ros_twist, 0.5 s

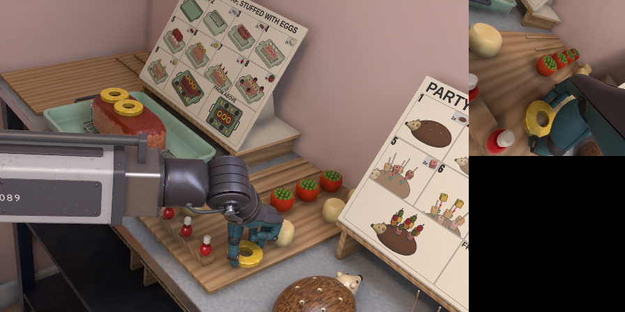R 620 -150 28, 2 -5 -100, 91 41 0, 57, tips 15 9 123, 24 81 123, 6 81 123, -8 28 67, -17 30 58. Base. Camera 82 -802 731, 51 69 -52, 84 -53 12

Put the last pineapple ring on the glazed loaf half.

twist: {linear: {x: 0.001, y: 0.002, z: 0.027}, angular: {x: 0.00, y: 0.00, z: 0.00}}
gripper: {position: 0.041}
thumb: {thumb_x: 0.000, thumb_y: -0.007, thumb_z: 0.000}
index: {index_x: 0.000, index_y: 0.000, index_z: 0.000}
middle: {middle_x: 0.000, middle_y: 0.001, middle_z: 0.000}
ring: {ring_x: 0.000, ring_y: 0.001, ring_z: -0.004}
little: {little_x: 0.000, little_y: 0.002, little_z: -0.003}
cmd_vel: {linear: {x: 0.000, y: 0.000}, angular: {z: 0.000}}
